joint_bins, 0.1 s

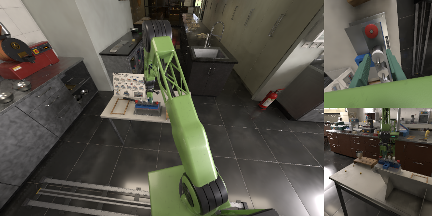R joints -9 50 102 -1 29 116, 859 127 174, -3 -1 -100, -96 29 2, 41. Torso joints 816. Base. Camera 19 179 938, 68 -13 -72, -19 -98 0

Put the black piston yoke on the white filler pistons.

128 128 128 128 128 128 106 128 128 128 128
